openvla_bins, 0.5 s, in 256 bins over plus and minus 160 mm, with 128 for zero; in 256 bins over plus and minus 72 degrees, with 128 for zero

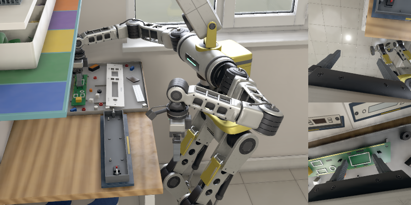R -366 -111 2256, 0 86 50, -9 -50 86, 73. L 73 143 1489, 1 86 51, 4 -51 86, 110. Base. Camera 1075, -1 -86 -51

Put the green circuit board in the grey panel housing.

128 131 130 128 128 128 164 128 128 128 128 128 128 255 128 128 128
